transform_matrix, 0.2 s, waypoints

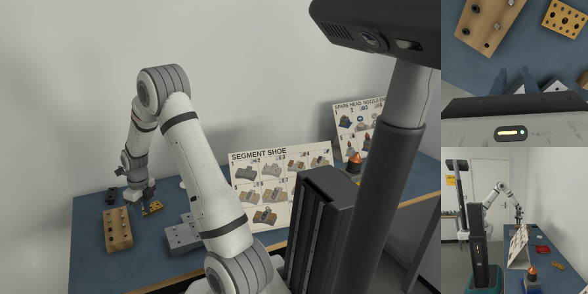R 207 -474 107, 0 0 -100, -73 -68 0, 28. Base. Camera 242 382 806, -31 -82 -47, -93 36 0
matrix: 0.685 -0.729 -0.002 0.207 -0.729 -0.685 -0.002 -0.474 0.001 0.003 -1.000 0.107; gripper: 0.028
base: 0.000 0.000 0.000

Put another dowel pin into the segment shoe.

matrix: 0.872 -0.490 -0.002 0.221 -0.490 -0.872 -0.002 -0.482 -0.001 0.003 -1.000 0.108
base: 0.001 0.000 -0.001
